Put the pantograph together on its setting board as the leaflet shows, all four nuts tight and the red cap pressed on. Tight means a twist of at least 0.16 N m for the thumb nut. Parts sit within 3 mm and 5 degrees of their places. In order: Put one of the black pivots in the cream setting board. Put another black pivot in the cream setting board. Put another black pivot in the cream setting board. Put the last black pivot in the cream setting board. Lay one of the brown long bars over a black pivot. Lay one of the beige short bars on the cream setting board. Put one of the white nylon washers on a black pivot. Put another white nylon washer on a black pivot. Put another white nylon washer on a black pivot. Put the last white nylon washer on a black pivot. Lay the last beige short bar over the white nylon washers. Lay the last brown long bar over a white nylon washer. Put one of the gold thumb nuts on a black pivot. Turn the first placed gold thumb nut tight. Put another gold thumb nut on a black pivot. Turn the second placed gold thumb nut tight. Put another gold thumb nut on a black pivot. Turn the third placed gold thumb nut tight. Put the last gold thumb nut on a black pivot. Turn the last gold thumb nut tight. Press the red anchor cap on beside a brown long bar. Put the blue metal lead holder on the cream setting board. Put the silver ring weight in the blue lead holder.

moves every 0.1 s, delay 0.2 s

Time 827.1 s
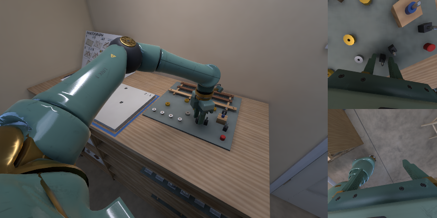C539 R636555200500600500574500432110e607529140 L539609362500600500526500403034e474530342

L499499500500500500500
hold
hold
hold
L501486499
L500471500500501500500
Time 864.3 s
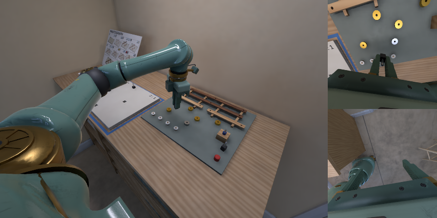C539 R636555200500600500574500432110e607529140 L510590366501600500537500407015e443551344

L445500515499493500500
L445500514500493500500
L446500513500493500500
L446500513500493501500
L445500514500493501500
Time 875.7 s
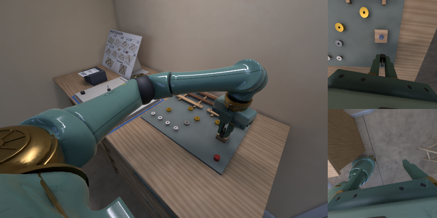C539 R636555200500600500574500432110e607529140 L551592330501600501560500420015e483554340

L452501533
L452501532500498501500
L451500532500498500500
L450499533500497500500
L451499533e456501496
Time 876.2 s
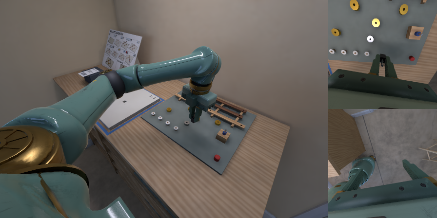C539 R636556200500600500574500432110e607529140 L527590347501600500563500422015e459553345

L452499533500498501500
L452500532500498501500
L452500531500497501500
L452500531
L453499532501498500500
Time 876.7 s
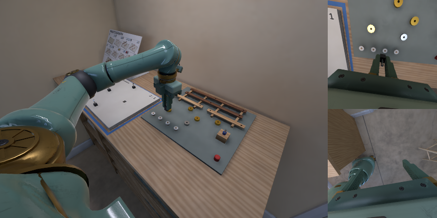C539 R636556200500600500574500432110e607529140 L501590364501600500566499425015e435552342

L453500532501497500500
L452500532
L452499532500498501500
L453499532500497501500
L453499532
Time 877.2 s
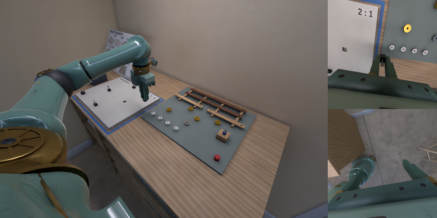C539 R636556200500600500574500432110e607529140 L475590381501600500569499428015e420549337

L453499532501498500500
L455501531501498500500
L463506525501498501500
L474511517501498501500
L487508509
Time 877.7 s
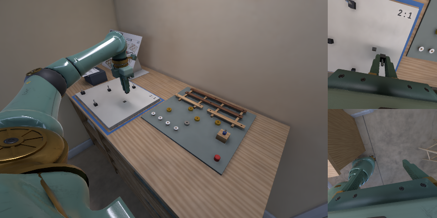C539 R636556200500600500574500432110e607529140 L450591397501600499572499431015e416548335

hold
hold
hold
hold
hold
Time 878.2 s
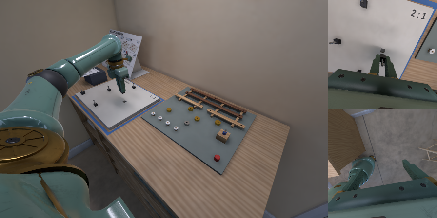C539 R636556200500600500574500432110e607529140 L445593401500600500573500432015e417548335

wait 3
L500515498504500500500
L500530497508500500500
L499531497508500500500
L500522499505500499500
L500511500
L500504500501500500500
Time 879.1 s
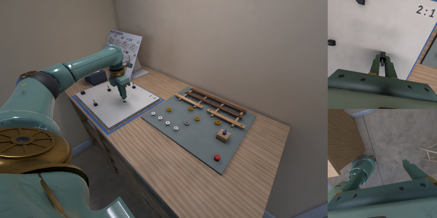C539 R636556200500600500574500432110e607529140 L446603400499600508573506432015e412549332

hold
L500499499
hold
L500500500
L499502500
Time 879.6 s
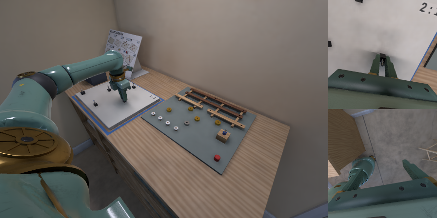C539 R636556200500600500574500432110e607529140 L446606400500599510573507432015e410549331

L499504500
L499503499
L500501498
L500500497
L500500497
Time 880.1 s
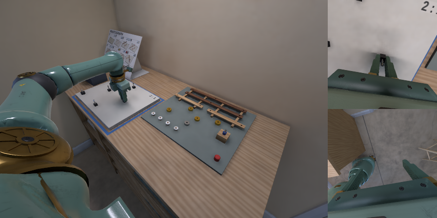C539 R636556200500600500574500432110e607529140 L445607400500599510573507432015e410549331

L501501498498500500500
L501503499496500500500
L501504500494501500500
L500504500494500499500
L500503500495500499500
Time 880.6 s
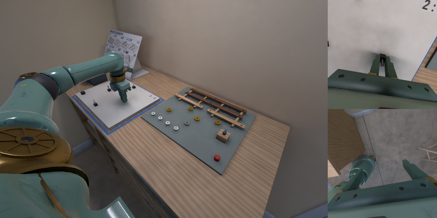C539 R636556200500600500574500432110e607529140 L445608400499600508573506432015e411550331

L500502500496500500500
L500502500497500500500
hold
hold
L500500499500500500517
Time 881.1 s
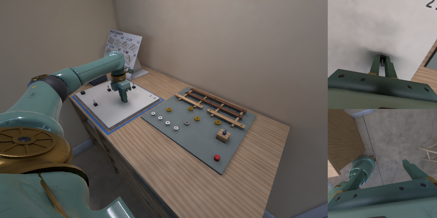C539 R636556200500600500574500432110e607529140 L445610400500600500573500432015e416552334

hold
L500499500
hold
hold
hold
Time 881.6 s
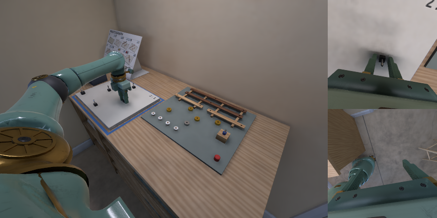C539 R636556200500600500574500432110e607529140 L445610400500600500573500432032e416552334

hold
L500486500
L500473500
L500470500
L500476500500501500500
L500483501500507500500
L500489502500513500504
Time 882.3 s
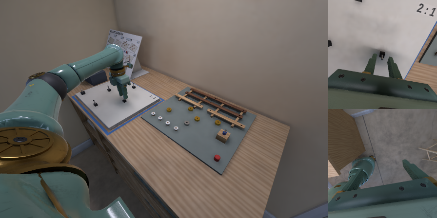C539 R636556200500600500574500432110e607529140 L446601400500600500573500432032e416550334

L501492503500516500500
L502492503500518500500
L502493504500518500500
L502495505500518501500
L502496506500518500500
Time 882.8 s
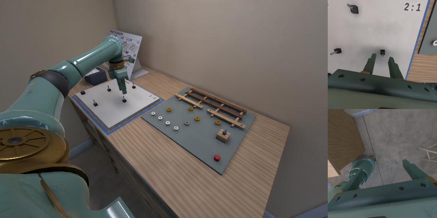C539 R636556200500600500574500432110e607529140 L446594401500600500555500417036e418550335

L503497507501519500500
L503499507501518500500
L503500507500518500500
L503499507500518500500
L503500507500518500500
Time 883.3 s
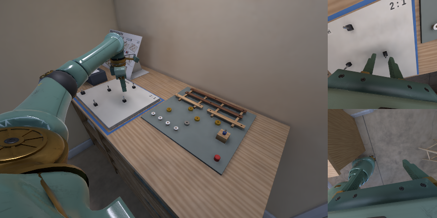C539 R636556200500600500574500432110e607529140 L448593405500600500524500403036e423551338

L502502506501518501500
L502503505501517500500
L501502503500511500500
hold
hold
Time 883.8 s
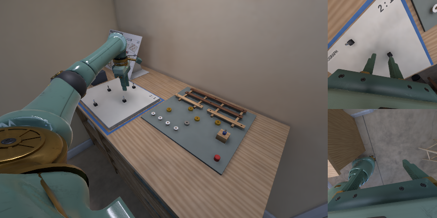C539 R636556200500600500574500432110e607529140 L449594408500600500491500400036e428552340

hold
B500500497
L500500500 B500499488
B499499475
B499500461
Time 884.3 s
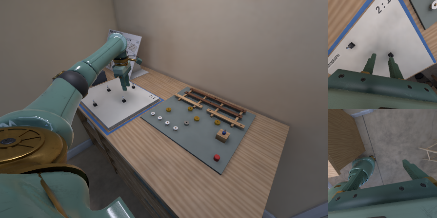C539 R636555200500600500574500432110e607529141 L449594409500600500487500401036e429552340

B499500450
B498499440
B498499432
B498499426
B498499424
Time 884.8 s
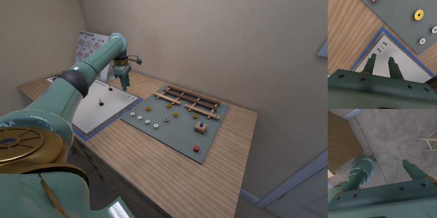C539 R636555200500600500574500432110e609529143 L449594409500600500487500401036e426552339

B498499424
B498500426
B498500431
B499499439
B499499448
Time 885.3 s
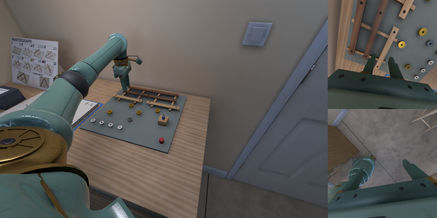C539 R636556200500600500574500432110e609529144 L449594409500600500487500401036e426552339

B499499459
B499500473
B500500487
hold
hold
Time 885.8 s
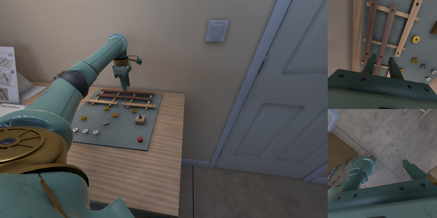C539 R636556200500600500574500432110e607529141 L449594409500600500487500401036e429552340

hold
hold
L498512499
L497525498
L497531498
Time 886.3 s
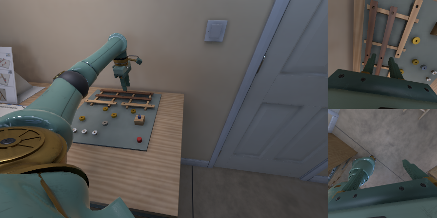C539 R636556200500600500574500432110e607529140 L449594409500600500487500401036e429552340

L497531498
L498525499
L499516500
L500508500
L500502499
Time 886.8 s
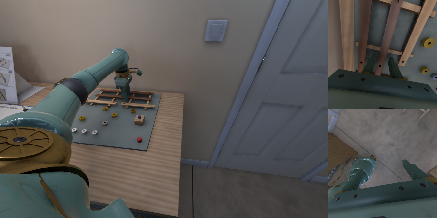C539 R636556200500600500574500432110e607529140 L448609408500600500487500401036e427557339

hold
L500499500500500500464
hold
hold
hold
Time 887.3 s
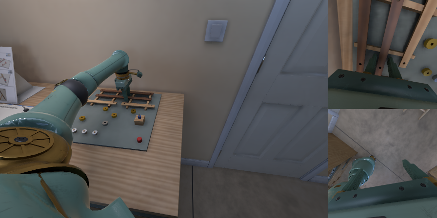C539 R636556200500600500574500432110e607529140 L448611408500600500488500401019e428558339

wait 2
L499487499
L499475499
L499471499
L499475499500499500500
L498480499500494500500
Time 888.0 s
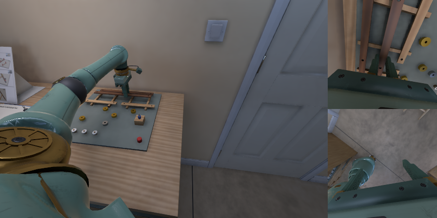C539 R636556200500600500574500432110e607529140 L448604408500600500488500401019e427556339

L496484499500488500500
L494488498500484500500
L493489497500483500500
L491492496500484500500
L490495496500485500500
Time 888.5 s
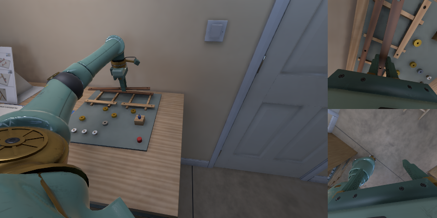C539 R636556200500600500574500432110e607529140 L446595407500600500506500400019e425552339

L492498497500490500500
hold
hold
L500499500
hold
B499503506
